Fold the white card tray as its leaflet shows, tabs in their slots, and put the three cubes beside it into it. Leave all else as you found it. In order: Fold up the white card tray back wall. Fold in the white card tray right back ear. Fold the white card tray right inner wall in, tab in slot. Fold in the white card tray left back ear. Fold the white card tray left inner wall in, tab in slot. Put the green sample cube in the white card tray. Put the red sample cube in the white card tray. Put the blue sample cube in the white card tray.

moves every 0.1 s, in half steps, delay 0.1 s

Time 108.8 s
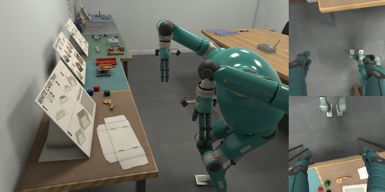C528 R523615530500600501506501400126t500425646i512574647m488574647e532570603 L551626422499600500495500600126t500575645i512426647m488426647e621586402

hold
R500494500e494510498 L500494500
R502482500e488514494 L500482500e494504496
R502468500500500502500e488508492 L500468500500500502500e492498494
R500454500e492496488 L500454500e492484496
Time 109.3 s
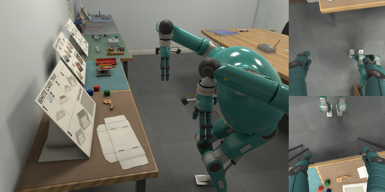C528 R523610530499600501506501400126t500425646i512574647m488574647e530572602 L551622422499600500495500600126t500575645i512426647m488426647e620586402

R502444498e496488484 L502446500e488478498
R500452500e498484488 L500454500e492474498
R500460500e502478492 L500460500e498466500
R500462500e502476494 L500464500500500500500e500468500
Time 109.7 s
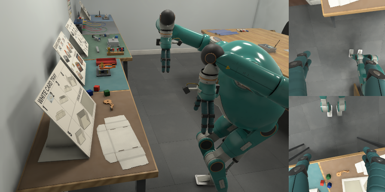C528 R523599530499600500506501400126t500425646i512574647m488574647e530568599 L551611422498600500495500600126t500575645i512426647m488426647e619580401

R500462500e502478492 L500462500e498468500
R500462498500500502500e504476494 L500462500e500464500
R500464500e506476494 L500464500e502462500
R500466500e506478494 L498464500e502460500
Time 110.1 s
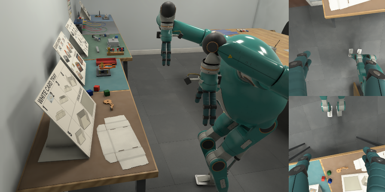C528 R523591530498600501506501400126t500425646i512574647m488574647e531562598 L551602422498600500495500600126t500575645i512426647m488426647e618572401

R498476500500500498500e506484494 L498474500e504458500
Re504498496 L498490502500500498500e502472500
R498504498500498498500 L500502502
L500504500
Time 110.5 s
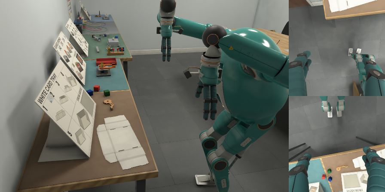C528 R523589530500600501506501400126t500425646i512574647m488574647e532561597 L551600422500600500494500600126t500575645i512426647m488426647e619566401

hold
hold
hold
hold
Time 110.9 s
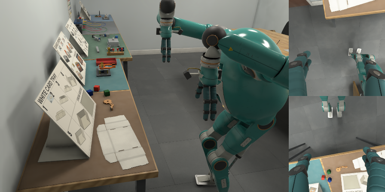C528 R523588530500600501507501400126t500425646i512574647m488574647e532561596 L551599422499600500494500600126t500575645i512426647m488426647e619566401

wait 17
L498500500
L494502500498502502500
L486506500494504504500
L476508499490506506500
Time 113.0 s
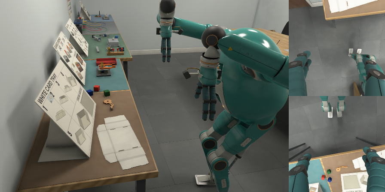C528 R523588530500600501507501400126t500425646i512574647m488574647e532561596 L549600422498600498496502600126t500575645i512426647m488426647e618565402

L468510499486510508500
L460512499482512512500e482486506
L452514499478516514500e480486506
L446512499474520517500e478482508
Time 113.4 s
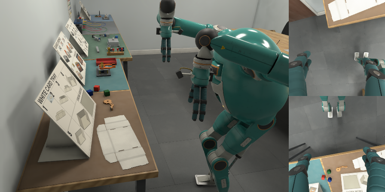C528 R523588530500600501507501400126t500425646i512574647m488574647e532561596 L540603421490598485505516599126t500575645i512426647m488426647e614562403

L442508499470524519500e480474510
L438506499468528519500e482470514
L436502497464532521500e482466516
L438498499462536521500e486468518
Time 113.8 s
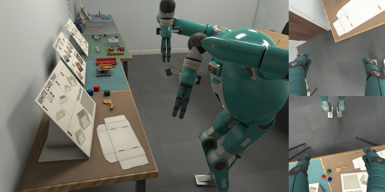C528 R523588530500600501507501400126t500425646i512574647m488574647e532561596 L526604420471589465520542589126t500575645i512426647m488426647e609555406

L438490501460542519500e490460518
L442486503460546517500e494458522
L448484507458548515500e500458522
L458482511458550513500e504460522
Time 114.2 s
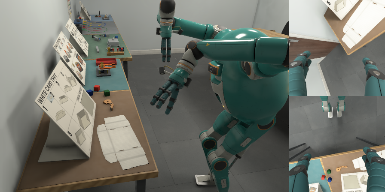C528 R523588530500600501507501400126t500425646i512574647m488574647e531561596 L513601421446570453539570560126t500575645i512426647m488426647e608545411

L468482513458552509500e512458522
L478484516458552505500e515456526
L484490518462552503500e519462524
L480492520468554503500e520468520
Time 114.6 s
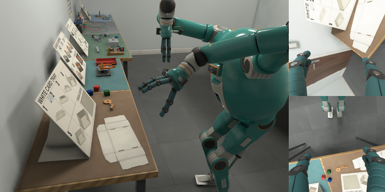C528 R523588530500600501507501400126t500425646i512574647m488574647e532561596 L507597423428554458551584521126t500575645i512426647m488426647e610537415

L479494524472554501500e516474518
L485502528474554497500e516480514
L495508528476552493500e516484512
L507514524478548492500e518484512
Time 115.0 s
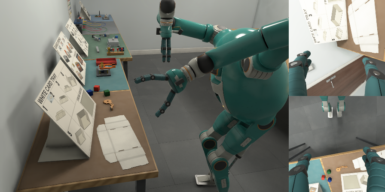C528 R523588530500600501507501400126t500425646i512574647m488574647e532561596 L503597430414548483551582476126t500575645i512426647m488426647e614530420

L518518520480544490500e516484512
L524522517482540490500e514486510
L526522513484534488500e514488510
L526522511486528488500e512492508
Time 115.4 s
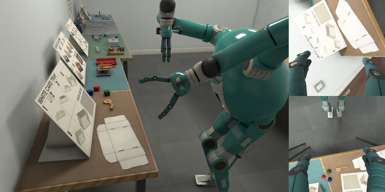C528 R523588530500600501507501400126t500425646i512574647m488574647e532561597 L508602435416555501547573450126t500575645i512426647m488426647e618527422

L524518507488524490500e510492508
L522514502492518492500
L516512502494512494500
L510506502496508496500
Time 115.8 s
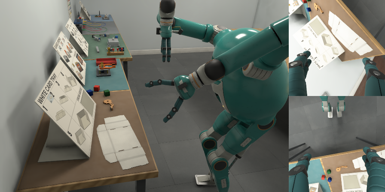C528 R523588530500600501507501400126t500425646i512574647m488574647e532561596 L513605436421560509543566438126t500575645i512426647m488426647e620526423

L504504500
hold
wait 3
L500498502500502500500
L500498508502506500500
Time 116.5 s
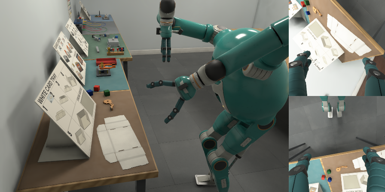C528 R523588530500600501507501400126t500425646i512574647m488574647e532561596 L514606436421561510543565437126t500575645i512426647m488426647e620526423

L500500514502512502500
L500500520502520504500
L499500526502526504500
L501502534502530504500
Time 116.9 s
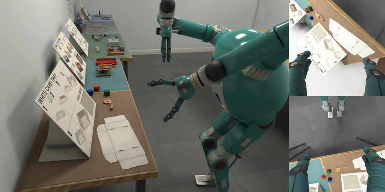C528 R523588530500600501507501400126t500425646i512574647m488574647e532561596 L514606440422560520534566433126t500575645i512426647m488426647e621531419

L503504542502534504500
L505508550500540506500e501552462
L507512554498546506500e495562458
R500500500 L511516560496552506500e485562462
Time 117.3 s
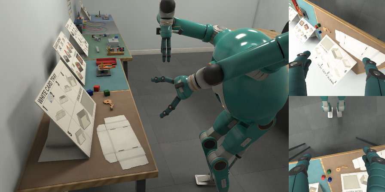C528 R523588530500600501507501400126t500425646i512574647m488574647e531561596 L515607450429557541511567427126t500575645i512426647m488426647e621542411

L517522566492556506500e475562467
L518526570488558506500e465562471
L520530570484562508500e452560477
L522534569480566508500
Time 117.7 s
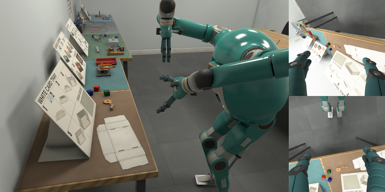C528 R523588530500600501507501400126t500425646i512574647m488574647e532561597 L519612465450559564476561425126t500575645i512426647m488426647e614555405

L523540563476566507500
L521540554472564507500e428540500
L519540546468564507500e424526508
L515536538462564509500e420520516
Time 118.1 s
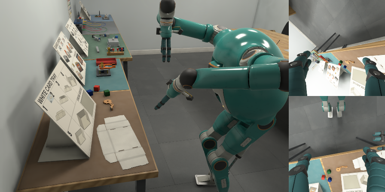C528 R523588530500600501507501400126t500425646i512574647m488574647e532561597 L525622478480570569437545436126t500575645i512426647m488426647e598564405

L507534526460560509500e421508524
L500528514458554511500e425500528
L492520504458550511500e431496530
L486514496458544511500e435488535
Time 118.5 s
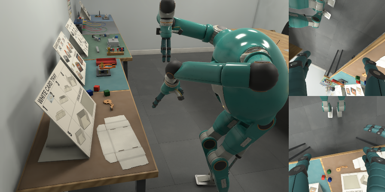C528 R523588530500600501507501400126t500425646i512574647m488574647e532561597 L526629483501588547411523461126t500575645i512426647m488426647e581565411

L482506492458540511500e441482535
L478498490460534511500e449480535
L478494490466526509500e459480531
L478490490470522509500e467480527
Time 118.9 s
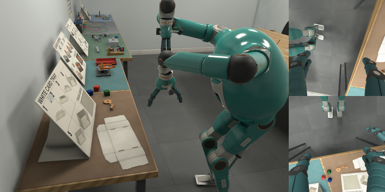C528 R523588530500600501507501400126t500425646i512574647m488574647e532561597 L523630480504598521402508481126t500575645i512426647m488426647e572562416

Re500500502 L482490492476516507500e475482523
L486492494482510506500e484486518
L492494496490506502500
L496496498496504500500
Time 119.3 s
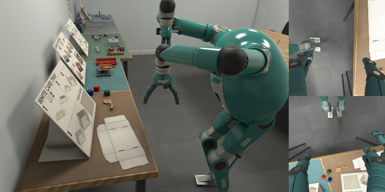C528 R523588530500600501507501400126t500425646i512574647m488574647e532561597 L518628478500600501400500494126t500575645i512426647m488426647e567558422

hold
hold
R494540500500496500500e498506514 L502500502500498502500t500497500i500503500m500503500
R488578500500494500500e499500528 Lt500489500i500511500m500511500
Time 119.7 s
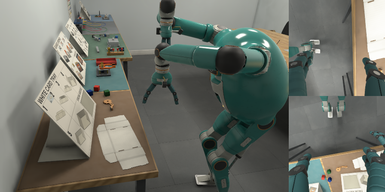C528 R523589530500600500507501400126t500425646i512574647m488574647e531561598 L518628478500600500400500495126t500575645i512426647m488426647e566558422

R486592502500492498500e499504528 Lt500488500i500512500m500512500
R486588500498490500500e498518520 Lt500490500i500511500m500511500
R486594500498490500500e494538516 Lt500492500i500511500m500511500
R486590500498492500500e492550508 Lt500494500i500511500m500511500
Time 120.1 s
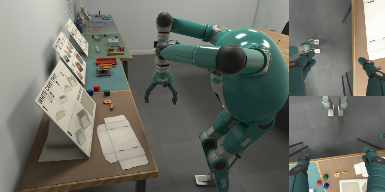C528 R520609530500600501514501401126t500425646i512574647m488574647e531565602 L518628478500600500400500494105t500562646i512440647m488440647e567558422

R486590500500492500500e494554506 Lt500494500i500511500m500511500
R488582498498492500500e496546504 Lt500494499i500511499m500511499
R494550500498494500500 Lt500493500i500511495m500511495
Lt500492500i500512490m500512490
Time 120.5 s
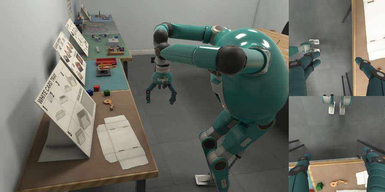C528 R517628530500600500520500402126t500425646i512574647m488574647e530575603 L518628478500600500400500494083t500554646i512454646m488454646e567558422

R500498500 Lt500492499i500513485m500513485
Lt500491495i500511488m500511488
Lt500491492i500510493m500510493
Lt500491489i500510498m500510498
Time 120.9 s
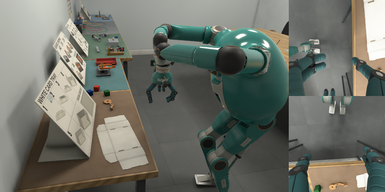C528 R517628530500600500520500402126t500425646i512574647m488574647e530575603 L518628478500600500400500494057t500543643i512470631m488470631e567558422

Lt500488488i500505500m500505500 B502503501
R500500500 Lt500490491i500505500m500505500 B506508503
Lt500492495 B511513505
Lt500494499 B515517506
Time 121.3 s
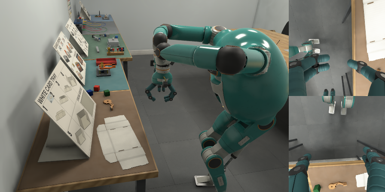C528 R516628527500600499521499402126t500425646i512574647m488574647e527575599 L517627475499600500400499494036t500530630i512477631m488477631e565558418

Lt500495500 B519521507
Lt500496500 B522525509
Lt500494499i500503499m500503499 B525529511
Lt500498500i500501500m500501500 B527532512
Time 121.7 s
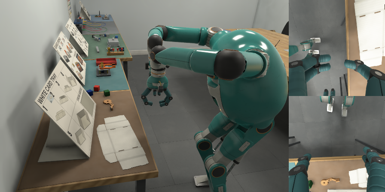C528 R508628514500600499523500403126t500425646i512574647m488574647e517575585 L511627462500600500400500491028t500524629i512479630m488479630e560558405

Lt500497499i500504499m500504499 B528534512
Lt500500501i500499501m500499501 B530535513
B531536513
B531537513
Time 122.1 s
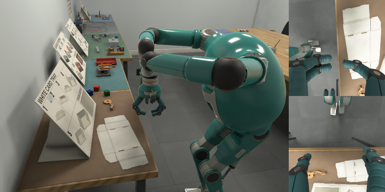C528 R497628493500600500527500404126t500425646i512574647m488574647e503575564 L502628441500600500401500487024t500521629i512481630m488481630e553558386

Li500499500m500499500 B530537513
B529535513
B528533512
B526530511
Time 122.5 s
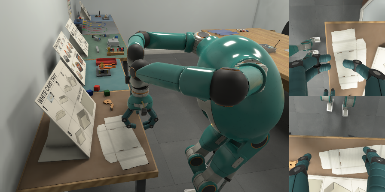C528 R487628470500600500531500405126t500425646i512574647m488574647e490575542 L494628418500600500401500483025t500522630i512479631m488479631e547558366

B524527510
B520524509
B517520508
B513515506
